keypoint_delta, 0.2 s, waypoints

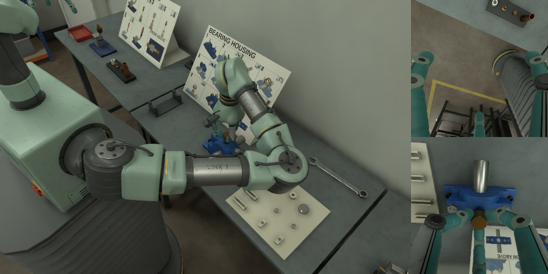R 71 670 607, 1 100 0, -23 0 97, 21, tips 0 -19 146, 16 9 146, -17 9 146. L -584 468 1065, 0 100 0, 100 0 4, 142, tips 0 82 147, 71 -41 147, -71 -41 147. Base. Camera 792, 0 75 67, 100 0 0

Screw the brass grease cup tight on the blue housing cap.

R499500499493500514509500487t500501499i499500499m500500500 L500500500 B500500500
